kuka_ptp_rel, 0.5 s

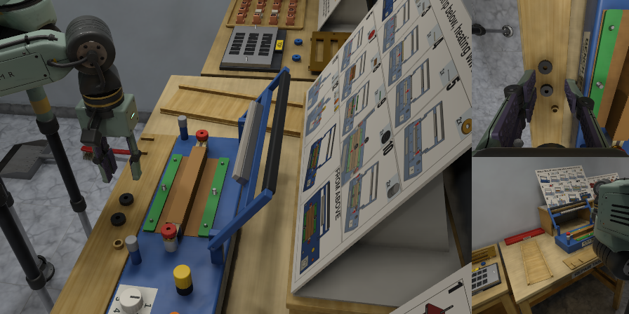R joints 109 100 -72 133 109 -96 -63, 476 -217 101, 0 0 -100, 100 -1 0, 39. Torso joints 608. Base. Camera 793 -821 660, -13 76 -64, 99 14 -4

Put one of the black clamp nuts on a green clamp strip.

PTP_REL {A1 1.40, A2 -2.19, A3 -4.94, A4 3.24, A5 -4.84, A6 2.70, A7 0.58}
SET_torso({t1 -1.8})
